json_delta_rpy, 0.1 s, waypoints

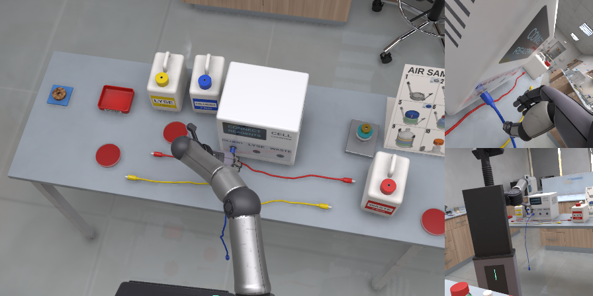R 572 -209 955, 7 -12 -99, -33 -94 9, 30, tips 13 18 104, 18 61 105, 3 61 105, -10 61 102. Base. Camera -104 -121 2538, 42 -5 -91, -23 -97 -6

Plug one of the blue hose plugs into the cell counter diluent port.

{"arm": {"position": {"x": -1.7, "y": 0.9, "z": 0.8}, "rotation": {"roll": -0.3, "pitch": 0.4, "yaw": 0.0}, "thumb": {"thumb_x": -0.1, "thumb_y": -0.3, "thumb_z": 0.0}, "index": {"index_x": 0.0, "index_y": -0.1, "index_z": 0.0}, "middle": {"middle_x": 0.1, "middle_y": 0.3, "middle_z": -0.4}, "ring": {"ring_x": 0.1, "ring_y": -0.4, "ring_z": -0.3}}}
